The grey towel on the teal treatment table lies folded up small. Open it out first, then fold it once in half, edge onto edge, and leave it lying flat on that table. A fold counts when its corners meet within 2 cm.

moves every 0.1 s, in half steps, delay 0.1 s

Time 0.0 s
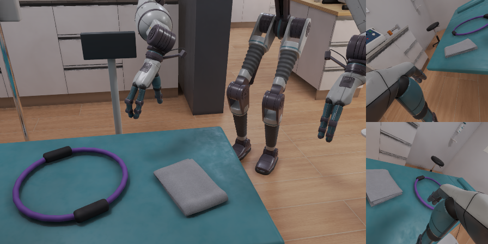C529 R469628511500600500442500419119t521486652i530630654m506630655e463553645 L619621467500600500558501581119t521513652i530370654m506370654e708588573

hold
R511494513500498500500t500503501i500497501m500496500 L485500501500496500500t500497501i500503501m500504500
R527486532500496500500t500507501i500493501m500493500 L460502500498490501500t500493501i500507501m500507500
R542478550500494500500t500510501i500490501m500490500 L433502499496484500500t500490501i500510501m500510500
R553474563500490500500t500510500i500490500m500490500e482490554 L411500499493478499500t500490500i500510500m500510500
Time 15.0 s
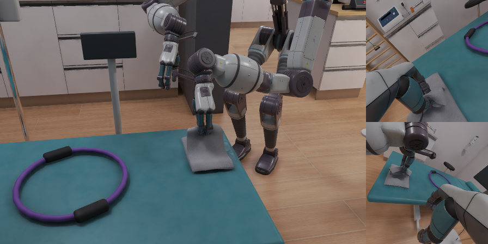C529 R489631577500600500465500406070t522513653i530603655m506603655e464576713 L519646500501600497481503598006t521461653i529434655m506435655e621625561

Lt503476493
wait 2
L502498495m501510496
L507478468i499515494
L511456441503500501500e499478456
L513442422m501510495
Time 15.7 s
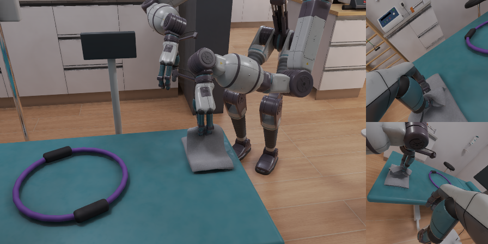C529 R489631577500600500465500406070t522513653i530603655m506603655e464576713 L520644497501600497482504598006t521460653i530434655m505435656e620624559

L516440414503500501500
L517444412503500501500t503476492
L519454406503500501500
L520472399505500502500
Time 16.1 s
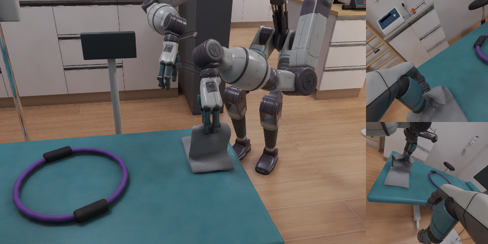C529 R489631577500600500465500406070t522513653i530603655m506603655e464576713 L523632479500600499482501598006t521460653i529434655m505435656e619618548

R503502496 L519486397508500503500e500464449
R517506480500494500500 L519506397508500503500i500515494e501466453
R532512460498488501500 L521524396506500504500e500468460
R547518441496482502500 L519542402506500504500e498472468
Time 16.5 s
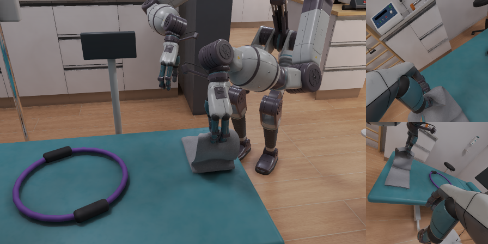C529 R490631575500600500467500406070t522513653i530603655m506603655e464578711 L527629458500600505482495598006t521461653i529434655m505435656e618610537

R557522430496478502500 L518552409508500503500e494474470
R562524427496476500500 L518564418508500503500e492476475
R563524425496476500500 L516572423506500504500e489476478
R563522425496476500500 L513578431504500503500e486474480
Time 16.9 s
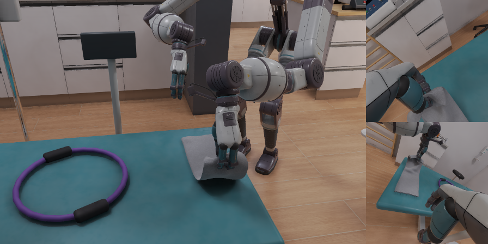C529 R501636561500600498482498402070t522513653i530603655m506603655e468590697 L531639438499599512482488598006t521461654i530434655m505435656e616603530

R563522425496476500500 L512580438504498503500
R561522425496478500500 L510568453504498503500
R562524427496476500500 L508548467504500503500
R561524428493474499500 L504524485i499515494
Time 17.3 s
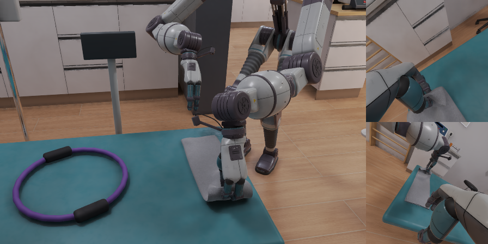C529 R515641544500600495499495400070t522513653i530603655m506603655e472600679 L534655425497598517481483597006t521461654i530434655m505435656e611596525

R556526428493474499500 L501508497
R548532430496482500500
R540538431497490499500e526520434 L500502500m501510495
R525540446
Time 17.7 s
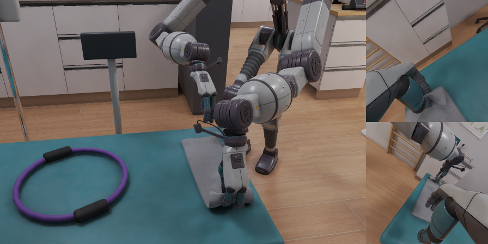C529 R527647528501600492517492402070t522513653i530603655m506603655e478605663 L534658423497598518482482597006t521461654i529434655m505435656e610595525

R510534462
R505520482 Lt503475492
hold
hold
